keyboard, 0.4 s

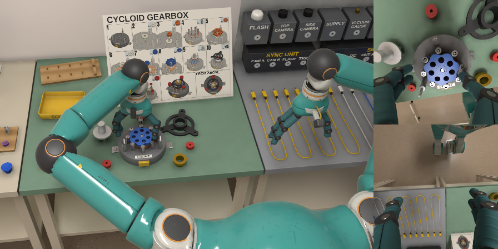R 332 875 815, 0 100 0, -99 0 -13, 126, tips 0 -75 146, 12 74 147, -12 74 147. L -112 1007 929, -3 100 1, 99 3 -14, 91, tips 0 55 146, 12 -53 147, -12 -53 147. Base. Camera 1081, 3 72 69, 100 -4 0

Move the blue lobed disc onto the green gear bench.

L> f11 s1 q2
